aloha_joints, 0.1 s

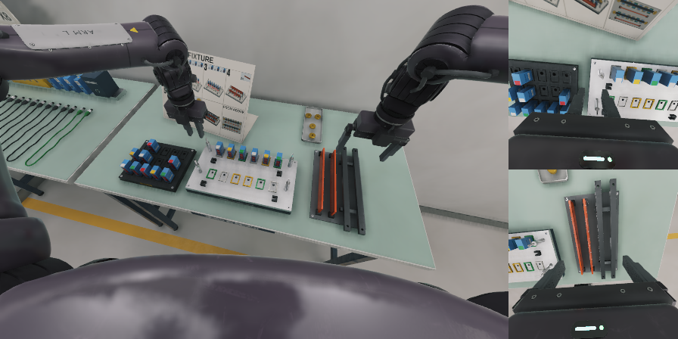R joints 137 49 -136 109 -72 24 152, 463 -275 201, 0 0 -100, -17 -99 0, 110. L joints 114 36 -123 86 -73 20 128, 551 235 153, 1 0 -100, -16 -99 0, 31. Torso joints 756. Base. Camera 126 4 603, 54 4 -84, 7 -100 0
[1.998, 0.626, -2.141, 1.499, -1.278, 0.357, 2.237, 0.28, 2.383, 0.847, -2.373, 1.909, -1.263, 0.426, 2.658, 1.00, 0.756, 0.000, 0.000, 0.000]

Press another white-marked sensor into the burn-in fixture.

[2.032, 0.726, -2.187, 1.520, -1.285, 0.348, 2.147, 0.28, 2.385, 0.846, -2.372, 1.907, -1.266, 0.428, 2.657, 1.00, 0.755, 0.000, 0.000, 0.000]
